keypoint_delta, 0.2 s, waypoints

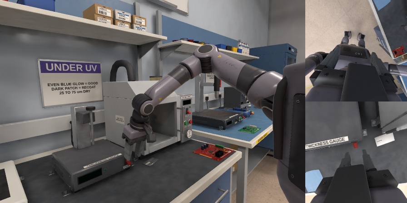R -83 278 631, -24 94 24, 73 1 68, 39. L 92 -140 177, 0 100 0, 2 0 100, 94. Camera 365, 0 12 99, 100 3 0

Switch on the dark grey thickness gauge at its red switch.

R492543509501500502494501497 L500500500
